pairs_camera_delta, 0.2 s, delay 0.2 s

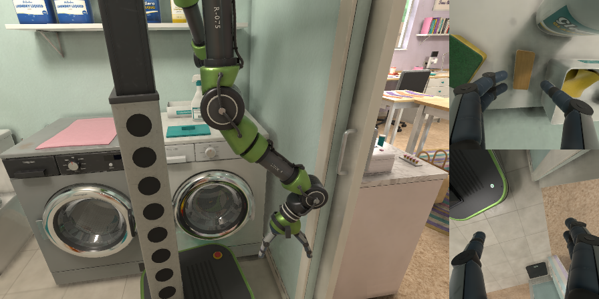R 191 326 763, 9 91 40, 100 -8 -5, 126, tips 0 -75 146, 12 74 147, -12 74 147. L -82 -297 1533, -10 91 40, -99 -5 -14, 53, tips 0 36 146, 12 -35 147, -12 -35 147. Base. Camera 1282, -2 -91 -41

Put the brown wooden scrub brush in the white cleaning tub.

R: position x=+0 y=+0 z=+0 index index_x=+0 index_y=+0 index_z=+0 middle middle_x=+0 middle_y=+0 middle_z=+0 | L: position x=+2 y=+8 z=+1 rotation rx=-0.8 ry=+2.2 rz=+2.5 grip=+1 thumb thumb_x=+0 thumb_y=+0 thumb_z=+0 index index_x=+0 index_y=+0 index_z=+0 middle middle_x=+0 middle_y=+0 middle_z=+0 | base forward=+0 left=+0 turn_left=+0.0
